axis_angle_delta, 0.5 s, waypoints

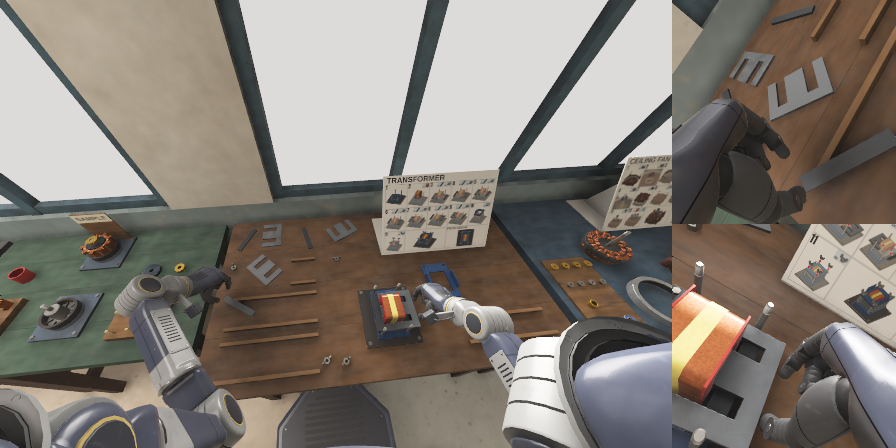R 339 -289 849, 1 18 -98, 100 -1 0, 24, tips 15 20 124, 15 74 125, 6 43 74, -10 41 66, -21 39 59. L 438 315 870, 0 0 -100, -85 52 0, 18, tips 15 -24 124, 15 -70 126, 6 -43 74, -10 -40 66, -21 -40 59. Base. Camera 109 -9 1542, 65 -7 -76, -10 -99 0

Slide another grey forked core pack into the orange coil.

right position: 0.1 1.2 -0.1; rotation: 0.01 0.12 -0.99 0.6; gripper: 2.4; thumb: 0.0 0.0 0.0; middle: 0.0 0.0 0.0; ring: 0.0 0.0 0.0; little: 0.0 0.0 0.0
left position: 0.0 0.0 0.0; gripper: 1.8; thumb: 0.0 0.0 0.0; index: 0.0 0.0 0.0; middle: 0.0 0.0 0.0; ring: 0.0 0.0 -0.1; little: -0.1 0.0 0.0
